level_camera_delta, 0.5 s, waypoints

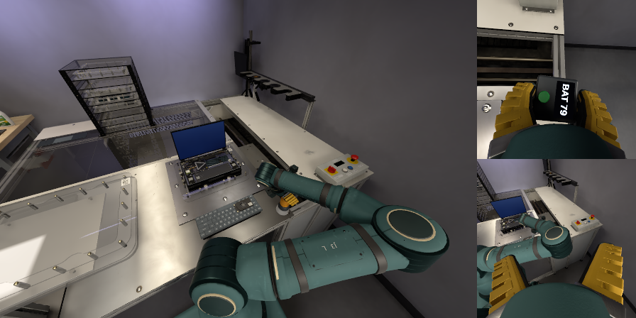R 318 193 11, -3 41 91, 99 -12 9, 87. L 211 554 417, 58 79 19, 32 0 -95, 59. Camera 676, 0 65 76, 100 0 0

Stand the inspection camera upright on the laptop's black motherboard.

R500500500 L501455500500500500490
